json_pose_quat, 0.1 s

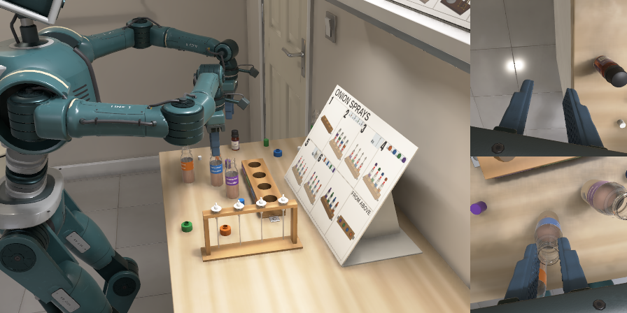R 449 -3 960, 0 0 -100, 0 -100 0, 22. L 539 296 944, 0 0 -100, -30 -95 0, 34. Base. Camera 301 -1313 1575, 14 89 -44, 98 -17 -4
{"right": {"position": [0.449, -0.003, 0.960], "rotation": [0.000, -1.000, -0.002, 0.002], "gripper": 0.022}, "left": {"position": [0.539, 0.296, 0.944], "rotation": [0.001, -0.989, 0.151, 0.000], "gripper": 0.034}, "base": [0.000, 0.000, 0.000]}

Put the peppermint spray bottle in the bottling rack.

{"right": {"position": [0.450, -0.004, 0.973], "gripper": 0.001}, "left": {"gripper": 0.033}}
